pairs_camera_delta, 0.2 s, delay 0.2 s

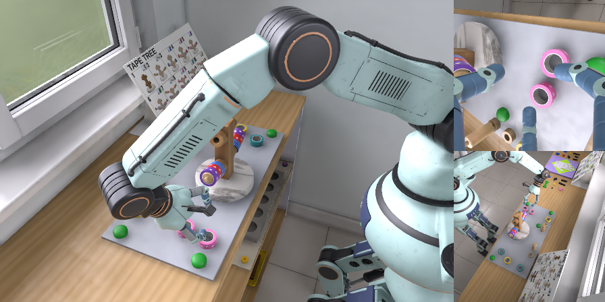R -70 150 774, 38 34 86, -59 81 -5, 63, tips 0 -39 147, 34 19 147, -34 20 147. Base. Camera 708, -1 -78 -63

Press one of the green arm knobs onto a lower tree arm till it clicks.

position x=+0 y=+32 z=-14 rotation rx=-10.4 ry=-1.7 rz=+13.3 grip=+1 index index_x=+0 index_y=+0 index_z=+0 middle middle_x=+0 middle_y=+0 middle_z=+0
